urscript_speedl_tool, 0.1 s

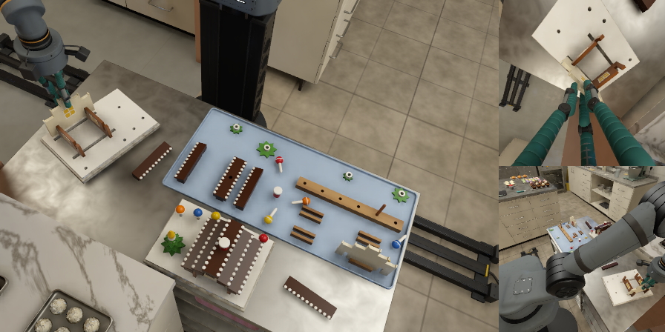R -411 876 713, 0 100 0, 74 0 -67, 14. Base. Camera 1008, 7 85 52, 100 -8 0

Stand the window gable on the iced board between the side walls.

speedl(in_tool([0.000, 0.001, 0.023, 0.00, 0.00, 0.00]), a=5)
rq_move(236)
set_base([0.000, 0.000, 0.00])
